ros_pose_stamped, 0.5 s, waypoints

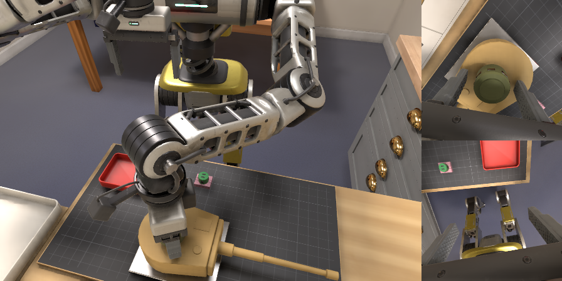R 270 -70 237, 0 0 -100, 0 -100 0, 110. L 543 22 97, 0 -1 -100, -93 -36 0, 74. Base. Camera 765 119 555, -69 -8 -72, -11 99 0
right_pose: {position: {x: 0.2703, y: -0.0696, z: 0.2374}, orientation: {x: -1.000, y: -0.001, z: 0.000, w: 0.000}}
right_gripper: {position: 0.1100}
left_pose: {position: {x: 0.5426, y: 0.0225, z: 0.0974}, orientation: {x: 0.825, y: -0.565, z: 0.004, w: 0.002}}
left_gripper: {position: 0.0737}
base: {forward: 0.0000, left: 0.0000, turn_left: 0.000}

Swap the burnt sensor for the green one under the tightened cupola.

right_pose: {position: {x: 0.2704, y: -0.0695, z: 0.2374}, orientation: {x: -1.000, y: -0.001, z: 0.000, w: 0.000}}
left_pose: {position: {x: 0.5427, y: 0.0225, z: 0.0974}, orientation: {x: 0.760, y: -0.650, z: 0.003, w: 0.003}}
base: {forward: 0.0002, left: 0.0000, turn_left: 0.000}
